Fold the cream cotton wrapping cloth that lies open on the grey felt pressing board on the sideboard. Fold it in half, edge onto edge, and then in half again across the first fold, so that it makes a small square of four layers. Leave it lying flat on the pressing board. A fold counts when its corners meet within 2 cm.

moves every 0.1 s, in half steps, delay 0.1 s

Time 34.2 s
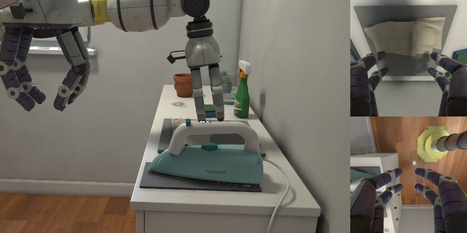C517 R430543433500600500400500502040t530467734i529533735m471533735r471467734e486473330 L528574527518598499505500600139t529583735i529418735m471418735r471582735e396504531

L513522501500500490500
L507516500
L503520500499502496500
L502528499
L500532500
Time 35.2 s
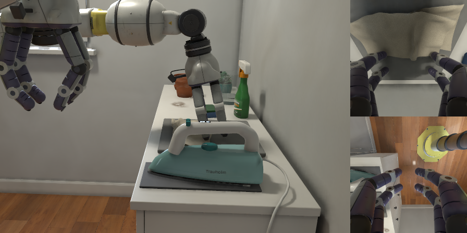C517 R430543433500600500400500502040t530467734i529533735m471533735r471467734e486473330 L532587527524597498506500600139t529583735i529418735m471418735r471582735e394510538

L500506500
L500506500i500499500
hold
hold
L503506500t500502500i500497500m500498500r500502500
L507506503502498499500t500505500i500494500m500495500r500505500
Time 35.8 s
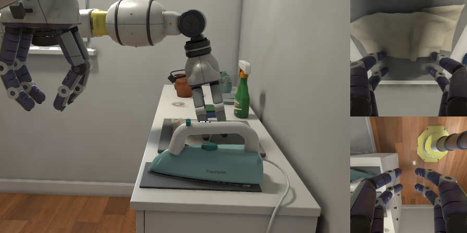C517 R430543433500600500400500502040t530467734i529533735m471533735r471467734e486473330 L532587527524597498506501600140t529583735i529418735m471418735r471582735e394510538

L515504504502498496500t500506500i500493500
L520504508501498494500t500507500i500492500m500495500r500505500
L523504508501496494500t500505500i500492500m500495500r500505500
L525504507t500504500i500494500m500495500r500505500
L525504507501498494500t500507500i500494500m500494500r500506500
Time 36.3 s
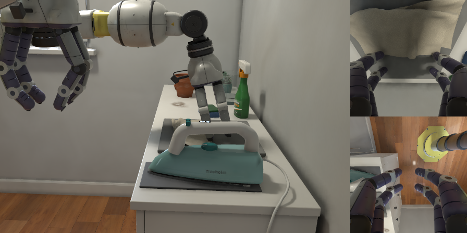C517 R430543433500600500400500502040t530467734i529533735m471533735r471467734e486473330 L535587529526597498504501600156t529590735i529408735m471412735r471588735e395511535

L525504507503498493500
L525502504501496492500t500504500
L526502501t500501499
L526502501501496494500i500501500
L522502499501498494500t500499499i500502500
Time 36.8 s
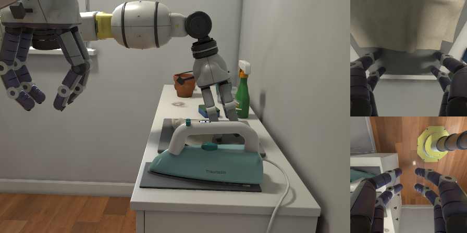C517 R430543433500600500400500502040t530467734i529533735m471533735r471467734e486473330 L541587530529596499502501600170t530598734i529402734m471406735r471594735e399513528

L517502500501498494500t500498500i500503500
L513502501t500495501i500504501m500502500r500497500
Lt500492502i500508502m500507501r500492501
L504504499t500491502i500510502m500510501r500490501
Lt500493501m500507501r500494501
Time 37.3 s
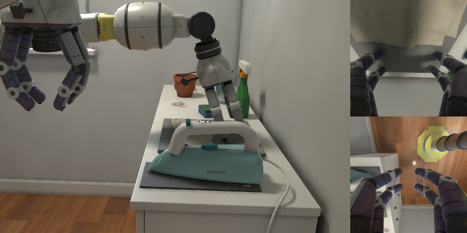C517 R430543433500600500400500502040t530467734i529533735m471533735r471467734e486473330 L545587530531595499500501600165t529595734i529404735m471408735r471591735e401513524

Lt500497500i500505501m500501500r500499500
L503506500t500496500i500506501m500502500r500498500
L503498500t500488500i500518501m500513500r500486500
L503492500t500479501i500531501m500527500r500472500
L501490502t500476499i500535499m500532498r500468498
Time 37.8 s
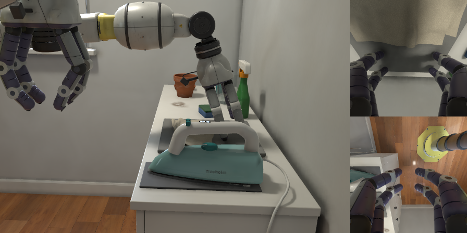C517 R430543433500600500400500502040t530467734i529533735m471533735r471467734e486473330 L545586530532595499500501600148t529586735i529412736m471417736r471582736e401513524

L500490500t500478498i500529497m500528497r500472497
L498490501501500502500t500479497i500525495m500524495r500476495
L497490500501500504500t500511500i500504499m500504500r500495500
L497488500t500505501i500509501m500509502r500491502
L497488500501500504500t500494501i500508502m500508502r500493502
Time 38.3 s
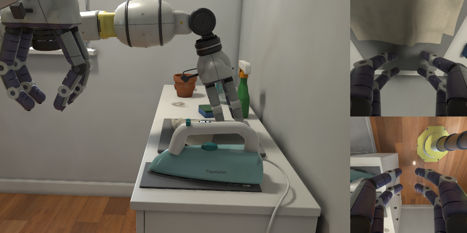C517 R430543433500600500400500502040t530467734i529533735m471533735r471467734e486473330 L545584530531595499501500600075t529556733i529455732m471457732r471542732e401512522

L497492500t500488500r500490501
Lt500488500i500511500m500512500r500488500
Lt500488500i500512500m500511500r500489500
L500502500t500488500i500511500m500504500r500495500
Lt500488500i500505500m500505500r500496500
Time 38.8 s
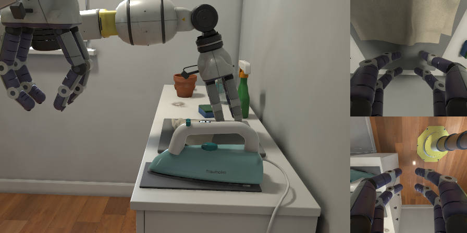C517 R430543433500600500400500502040t530467734i529533735m471533735r471467734e486473330 L544582531529596500501500600056t529549735i529467734m471469735r471530734e403512517

Lt500488500i500503500
L491498501500500503500t500488500
L464494504501502512500t500489500
L440490506501504519500t500494497i500512496m500512496r500488496
L453492507499504516500t500496500i500500501m500501500r500499500
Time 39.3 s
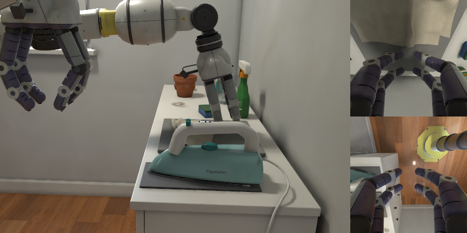C517 R430543433500600500400500502040t530467734i529533735m471533735r471467734e486473330 L541582530526597500501500600030t529529735i529474734m471474735r471526734e402511519

L480496502499502508500t500494498i500508497m500509497r500491497
Lt500499502i500494502m500494502r500506502
hold
L498500501
hold
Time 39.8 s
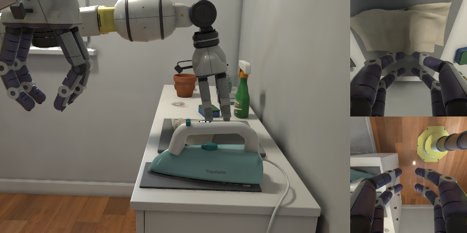C517 R430543433500600500400500502040t530467734i529533735m471533735r471467734e486473330 L535581531519598499503500600022t529525734i529477734m471477734r471523734e402510520

hold
L500502500
L500512500
L500524500
L500528500
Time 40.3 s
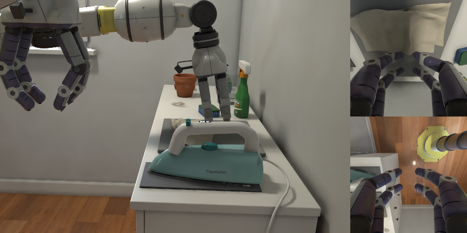C517 R430543433500600500400500502040t530467734i529533735m471533735r471467734e486473330 L535582531519598500503500600025t529526735i529475734m471475734r471525734e402510520

L500524500
L500516500
L500510500
L500506500
hold
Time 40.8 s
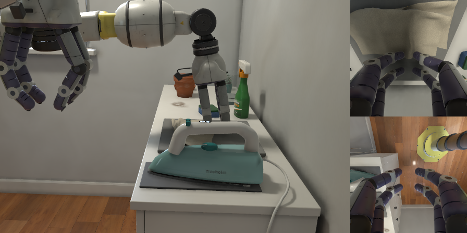C517 R430543433500600500400500502040t530467734i529533735m471533735r471467734e486473330 L535587531519598500502500600025t529525735i529475734m471475734r471525734e401513521

L500504500t500495500i500505500m500505500r500496500
hold
Lt500494500r500496500
Lt500494500i500505500m500505500r500496500
Li500505500m500505500r500496500
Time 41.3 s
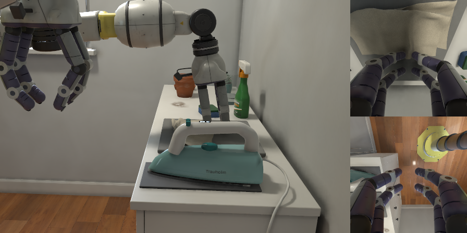C517 R430543433500600500400500502040t530467734i529533735m471533735r471467734e486473330 L535587532519598500503499600016t529521735i529479734m471479734r471522734e401513522

Lt500494500i500505500r500496500
Lt500494500i500505500m500505500r500495500
Lt500494500i500505500m500505500r500496500
Lt500494500i500505500m500505500r500495500
Lt500494500i500505500m500505500r500495500
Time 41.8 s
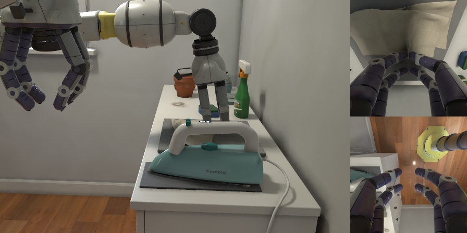C517 R430543433500600500400500502040t530467734i529533735m471533735r471467734e486473330 L535587532519598500503499600000t529512735i529486735m471487735r471515734e402513521

L502506496t500494499i500506500m500505500r500495500
Lt500493499i500507499m500505500r500495500
Lt500497499i500502499m500506500r500494500
Lt500496498r500493499
Lt500494497i500506498m500504498r500496498
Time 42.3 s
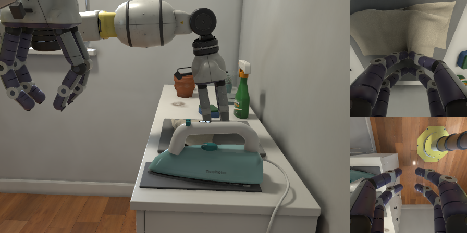C517 R430543433500600500400500502040t530467734i529533735m471533735r471467734e486473330 L534587532519598500503499600000t529512737i529487736m471490736r471512736e402512521

Lt500487495i500517494m500515493r500486493
Lt500479491i500528488m500526487r500475487
Lt500473487i500535482m500533482r500467483
hold
Lr500468483
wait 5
L500502497
L503498498
L504492499
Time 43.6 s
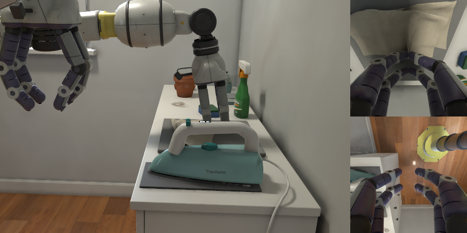C517 R430543433500600500400500502040t530467734i529533735m471533735r471467734e486473330 L535587531519598500503499600000t529511736i529487736m471492735r471511735e402512521

L507484500499500498500
L512482499499500496500t500479490i500528487m500525487r500475488
L517484500500500493500t500484493i500520491m500517492r500483492
L523490501501500492500t500485494i500518492m500516493r500485493
L530492501500500490500
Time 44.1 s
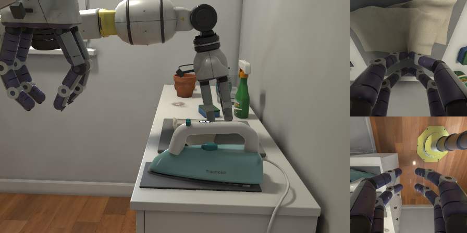C517 R430543433500600500400500502040t530467734i529533735m471533735r471467734e486473330 L538583531522598499503500600000t529511736i529487736m471491735r471511735e402511519

L528496497499500491500t500484493i500520491m500517491r500482492
L524498500500498490500t500482492i500524490m500520490r500479491
L520498500t500480491i500527488m500523488r500476489
L513498501501500494500t500482492i500524490m500520491r500479491
L509500496t500480491i500527488m500523489r500477489
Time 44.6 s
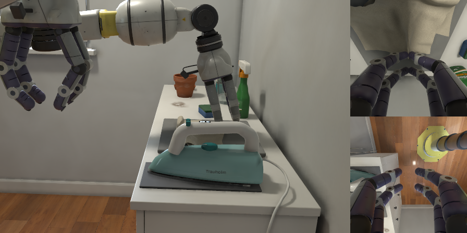C517 R430543433500600500400500502040t530467734i529533735m471533735r471467734e486473330 L544582531528596499502500600000t529511736i529487736m471491735r471511735e403512516

Lt500478490i500530486m500526487r500474487
L501500502t500479490i500528487m500525488r500475488
Lt500485493i500520491m500517492r500483492
Lt500486494i500519492m500516493r500484493
L500500500
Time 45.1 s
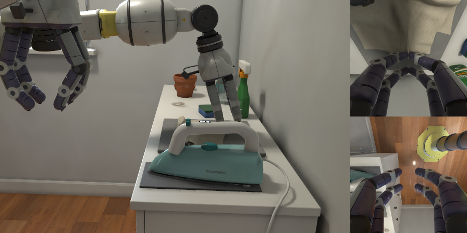C517 R430543433500600500400500502040t530467734i529533735m471533735r471467734e486473330 L544582531529596499502500600000t529511736i529487736m471491735r471511735e403512516

L503500500r500484493
L507500500500500497500
L514500500500500493500
L521500505499500488500t500483492i500522490m500519491r500481491
L525498504500500486500t500481491i500525489m500522489r500478490
